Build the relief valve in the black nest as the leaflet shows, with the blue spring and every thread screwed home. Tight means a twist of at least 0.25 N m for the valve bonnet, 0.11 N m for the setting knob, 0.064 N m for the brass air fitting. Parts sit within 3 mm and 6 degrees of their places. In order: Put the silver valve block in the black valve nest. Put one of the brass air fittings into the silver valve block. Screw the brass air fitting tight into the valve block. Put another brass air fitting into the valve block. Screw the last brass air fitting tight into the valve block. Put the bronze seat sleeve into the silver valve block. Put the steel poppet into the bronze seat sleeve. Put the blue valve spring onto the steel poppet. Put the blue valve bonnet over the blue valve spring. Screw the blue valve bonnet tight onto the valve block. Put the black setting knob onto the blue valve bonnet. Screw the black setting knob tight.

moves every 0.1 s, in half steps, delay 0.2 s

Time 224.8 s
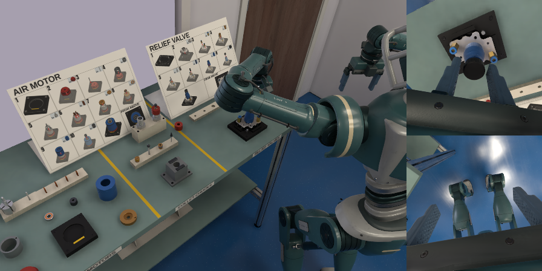C544 R655688513500600500599500511110e728652520 L556705499498600499401498488040e527637431

L499446498500500500520
L493446486e497506479
L488450472500500500516
L484456465
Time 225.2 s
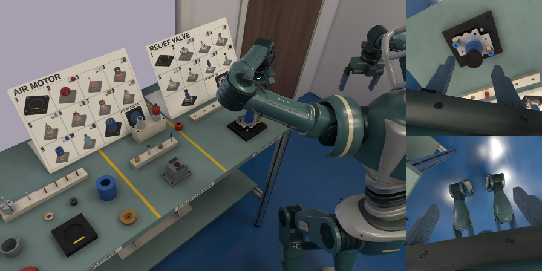C544 R655688513500600500599500511110e728652520 L556695499498600499401498488059e528635430

L483458461500500500512
L482466455e503512455
L480476448498500500509e512490441
L477480443
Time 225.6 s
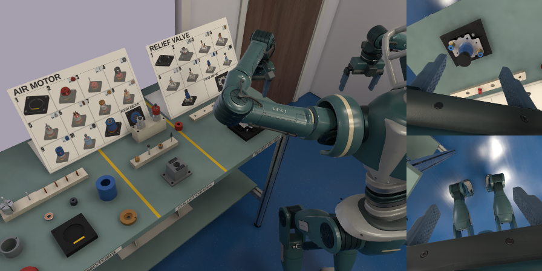C544 R655688513500600500599500511110e728651520 L552685490499600500401499488080e526642420

L476480445500500500509
L476480445
L478480445498500501508
L478480447
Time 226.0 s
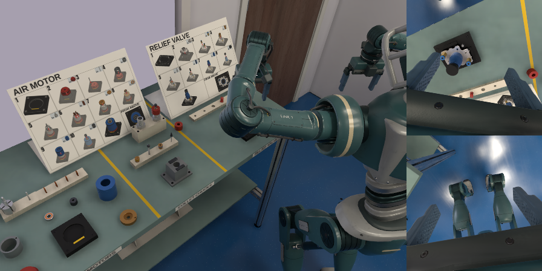C544 R655688513500600500599500511110e728651520 L547681478499600500401499488098e532638405

L477480449498500500504
L483484461500500500500
L488490474
L495496488
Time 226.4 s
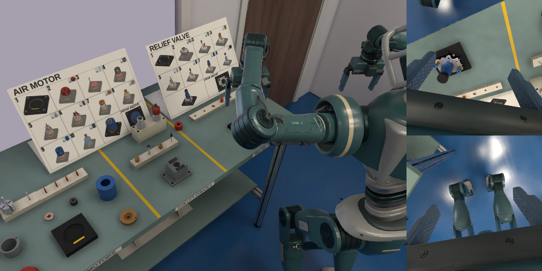C544 R655688513500600500599500511110e728651520 L543677467499600499401499488110e538636394

hold
L500500500
hold
hold
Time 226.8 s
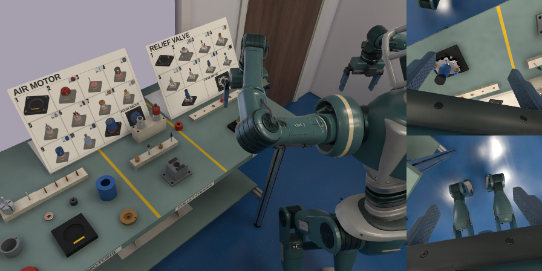C544 R655688513500600500599500511110e728651520 L542676466498600499401498488110e539635392

hold
hold
hold
hold
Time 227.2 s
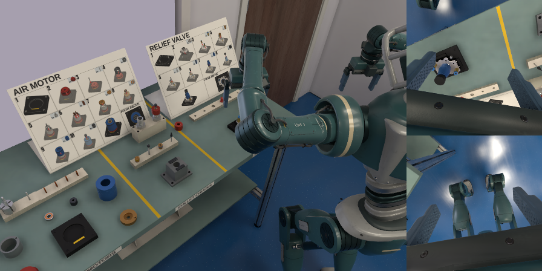C544 R655688513500600500599500511110e728651520 L542676466498600499401498488110e539635392

hold
hold
hold
hold
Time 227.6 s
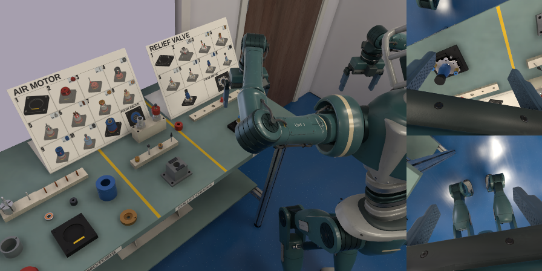C544 R655688513500600500599500511110e728651520 L542676466498600499401498488110e539635392

done
